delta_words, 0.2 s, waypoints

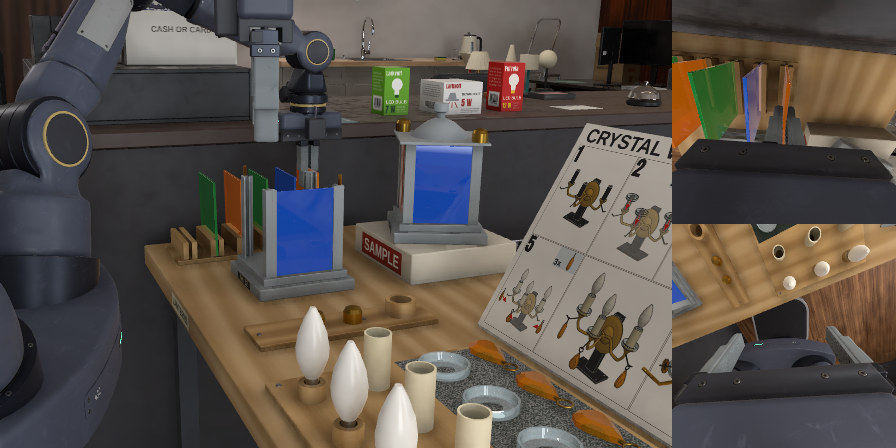R -67 88 715, 0 100 0, 12 0 -99, 110. L -46 265 1302, 0 100 0, 91 0 41, 4. Base. Camera 382, 0 26 97, 100 -2 0

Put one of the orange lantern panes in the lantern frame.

R right 0 tipaway 0 L right 1 up 51 near 4 close 4 B500500500
